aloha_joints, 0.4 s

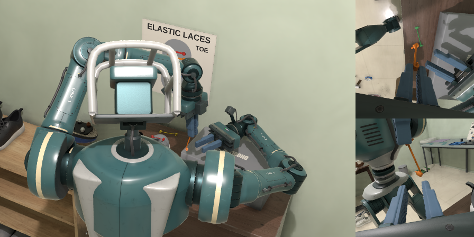R joints 62 43 -65 75 -24 107 -92, 394 -156 199, -70 71 -5, 71 70 0, 24. L joints 134 -6 -112 83 -35 71 131, 360 -123 274, -7 -12 -99, 87 -50 0, 8. Torso joints 405. Base. Camera -869 -186 1113, 84 8 -54, 13 -99 7
[2.344, -0.099, -1.958, 1.443, -0.604, 1.233, 2.287, 0.07, 1.074, 0.747, -1.137, 1.303, -0.426, 1.866, -1.608, 0.21, 0.405, 0.000, 0.000, 0.000]

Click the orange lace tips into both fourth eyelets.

[2.345, -0.099, -1.958, 1.442, -0.604, 1.233, 2.287, 0.05, 1.074, 0.748, -1.136, 1.305, -0.426, 1.864, -1.608, 0.21, 0.405, -0.002, -0.023, 0.209]
